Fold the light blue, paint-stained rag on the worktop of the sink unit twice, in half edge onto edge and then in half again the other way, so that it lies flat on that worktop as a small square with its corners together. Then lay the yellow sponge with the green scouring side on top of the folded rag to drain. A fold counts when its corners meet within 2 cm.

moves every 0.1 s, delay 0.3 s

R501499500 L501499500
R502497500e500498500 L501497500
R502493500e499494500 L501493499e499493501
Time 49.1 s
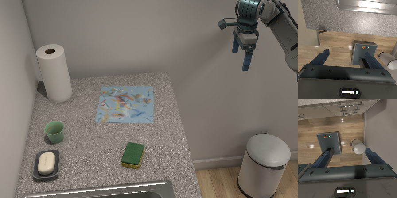C541 R584683512500600500489500599110e632669577 L566716311500600500489500599110e631601292

R502486500e498488500 L501486499e499487500
R501478500e505473500 L501478499e500479500
R501470499e522443498 L502470500e501473501
R502465499e529430496 L502465500e502470502
R502466499e521440496 L502467500e501470501
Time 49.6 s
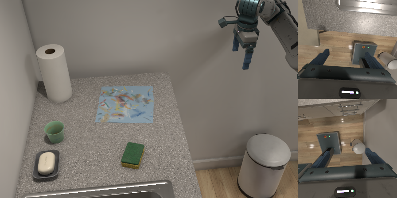C541 R585681512500600500489500599110e632667577 L566714311500600500489500599110e631599292

R502467499e512453497 L502468499e500471501
R500470500e504465499 L501470499e499472501
R499472500e499474500 L499472500e499472500
R500471500e500471500 L500471500e499472500
R502471500e498474500 L501471500e499472500
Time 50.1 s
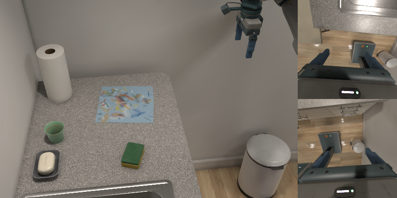C541 R585668511500600500489500599110e640645576 L566701311500600500489500599110e632588292

R503471500e500472500 L502471499e499472500
R503472499e497477501 L502473499e498473500
R502472499e500472500 L502472499e499472500
R501472500e500471500 L501472500e498472501
R500472500e500472500 L501472500e499472501
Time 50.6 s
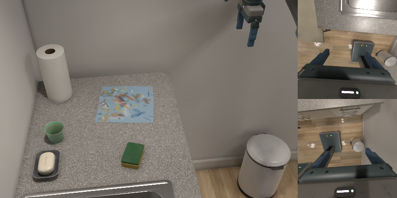C541 R585657512500600500489500599110e640634576 L566689311500600500489500599110e632576292

R501474500e490487502 L501474500e497473500
R502479500e468518504 L501479500e495476499
R502486500e471522504 L501486500e495484499
hold
R500498501
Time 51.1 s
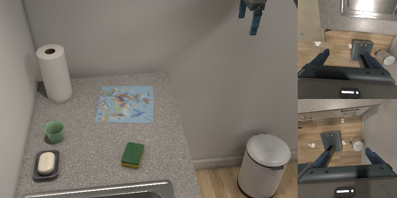C541 R585646512500600500489500599110e639623576 L566678311500600500489500599110e632565292

L502499499
hold
hold
L502498499
hold
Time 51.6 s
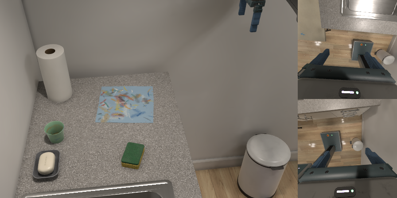C541 R584644512500600500489500599110e632629577 L566676311500600500489500599110e631561292

R497499501499500501500
R490497502498500503500e496504500
R479493504496500506500e493508500
R466490508494501509500e490512499
R453487512491502512500e482521499
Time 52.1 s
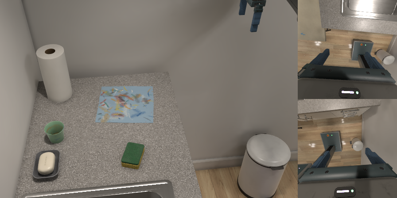C541 R584643512500600500489500599110e631629577 L566676311500600500489500599110e631561292

R440486517489503515500e476528497
R428485524488504518500e471532495
R418485532488505519500e466537492
R411488541489506520500e462540489
R406494549490508519500e458543485
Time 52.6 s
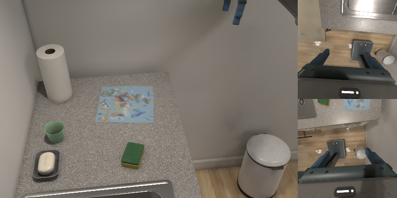C541 R567639516486598489490510599110e626635576 L566676311500600500489500599110e631561292

R404504556492510518500e455545481
R403517561494511515500e452546476
R405532563496512512500e451545471
R409548562499512508500
R415565558501511503500
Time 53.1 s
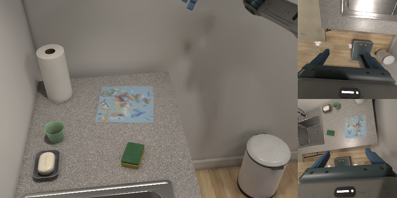C541 R529637533460589476496524597110e611651572 L566676311500600500489500599110e631561292

R424579550504510498500
R433591538506507494500
R444599525508504490500
R455602513509501487500
R465601501510498485500
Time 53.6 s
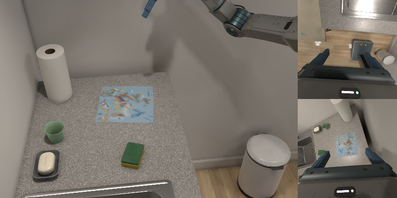C541 R493660557452585481508526596110e591668558 L566676311500600500489500599110e631561292

R475597492510496484500
R483589485510493484500
R490578481509492485500
R495565479508491486500
R499552480507492489500
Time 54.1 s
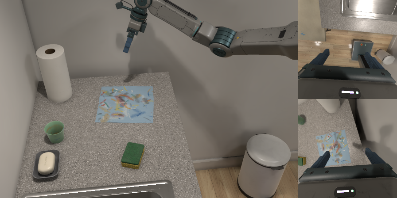C541 R476701560469595491511512599110e575680539 L566676311500600500489500599110e632561292

R501538483506493491500
R502525488504496494500
R502513493
hold
hold
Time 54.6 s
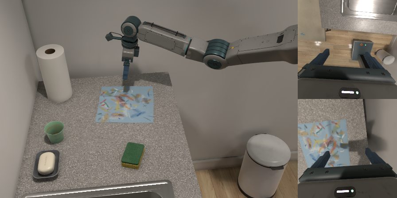C541 R474726553486599499500501600110e567685526 L566676311500600500489500599110e632561292

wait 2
R501498500500499500500
R501503500500500500460
R501517502500501500460
R502532503500502500460
R502538503500502500500
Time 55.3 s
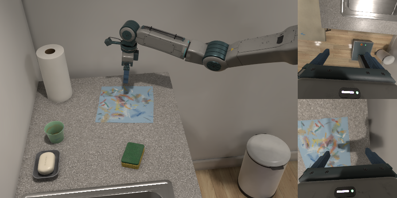C541 R474728551488599500499500600110e566685523 L566676311500600500489500599110e632561292

R501536502
R501528501500501500460
R501520500500501500460
R501510499500501500466
R502504499
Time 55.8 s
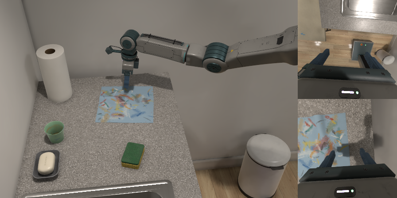C541 R474741553488599500501500600065e566686522 L566676311500600500489500599110e632561292

hold
hold
hold
hold
hold
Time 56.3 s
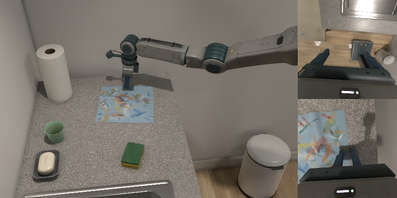C541 R474745553489599500502500600023e565686521 L566676311500600500489500599110e632561292

hold
R502497499
R503496499
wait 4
R501499499
R501501500
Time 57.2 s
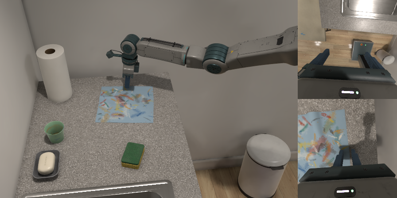C541 R474745553489599500502500600023e566687521 L566676311500600500489500599110e632561292

R501503500
R501504500
R501504499
R501504499
R502505499
R502505500
R502498499
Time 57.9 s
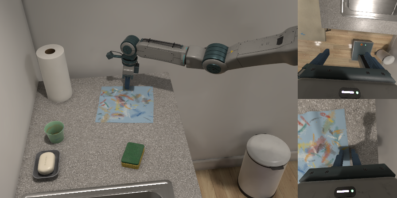C541 R474746553488599500502500600023e566687521 L566676311500600500489500599110e632561292

R502498500
R501498500
hold
hold
hold
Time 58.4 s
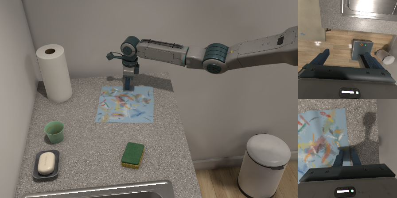C541 R474747552488599500502500600023e565687521 L566676311500600500489500599110e632561292

R502499500
R502500500500500501476
R502501500
hold
hold
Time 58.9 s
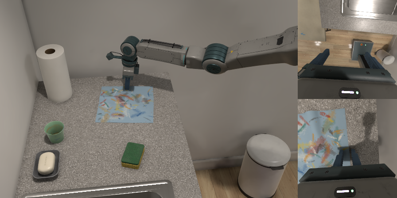C541 R474747552489599500502500600023e565687521 L566676311500600500489500599110e632561292

hold
hold
R501498499
R501484497502500499500
R501468492503500498500
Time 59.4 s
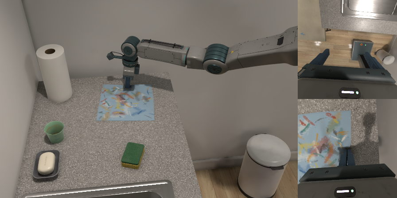C541 R474747552488599500502500600002e566687521 L566676311500600500489500599110e632561292

R500456485504500497500
R501454477504500497500
R501458468504500497500
R500464462504500497500
R499474456504500497500
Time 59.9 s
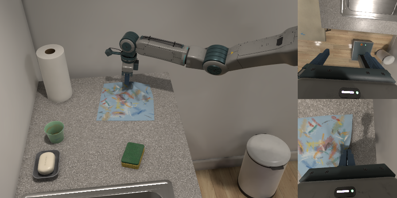C541 R474738550490599503502497600002e566688521 L566676311500600500489500599110e632561292

R499482456504500497500
R500490467
R501495482
hold
hold
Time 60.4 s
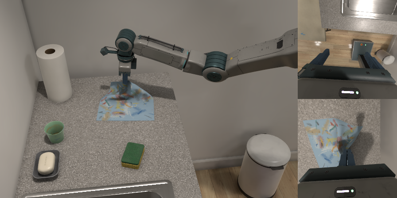C541 R474726534494599509502491600002e565691514 L566676311500600500489500599110e632561292

hold
hold
hold
R501498499
R501498499
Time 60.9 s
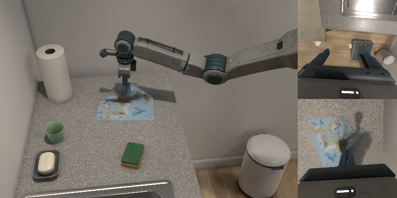C541 R474726531494599510502491600002e564692511 L566676311500600500489500599110e632561292

hold
R501499500
hold
hold
hold
hold
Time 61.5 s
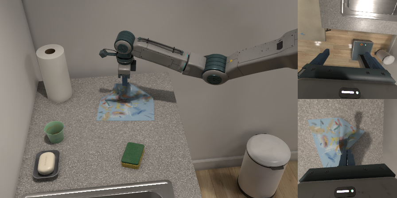C541 R474726531494599510502490600002e564692511 L566676311500600500489500599110e632561292

R502500484503500499500
R503502469505500499500
R503507457506500498500
R502510455507500498500
R501518457507500497500
R500525462508500497500
R500532469508500497500
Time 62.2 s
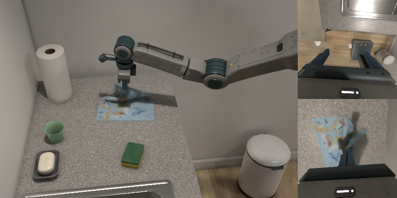C541 R474727524495599514502486599002e564695506 L566676311500600500489500599110e632561292

R500534477508500498500
R501533485507500498500
R501528492506500499518
R502519496
hold
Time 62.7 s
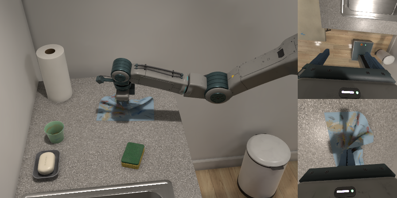C541 R474737509499597524501476597002e564700492 L566676311500600500489500599110e632561292

hold
R501497499
R501484494
R501471489500501500503
R500468489500502500500
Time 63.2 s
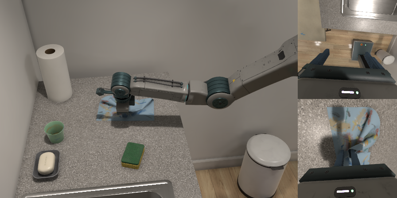C541 R474745506500596530501470596020e565702488 L566676311500600500489500599110e632561292

R499475494499505501500
R498485501497510503500
R497491508495517505500
R497494514493526507500
R496495519492534508500
